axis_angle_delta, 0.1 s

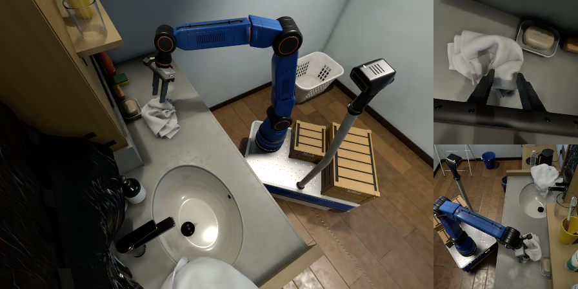R 907 243 918, 20 28 -94, 82 -57 0, 51. Camera 477 874 1691, 10 -50 -86, -97 -25 3

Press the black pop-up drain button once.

position: -1.5 1.7 4.5; rotation: 0.01 0.15 0.99 0.3
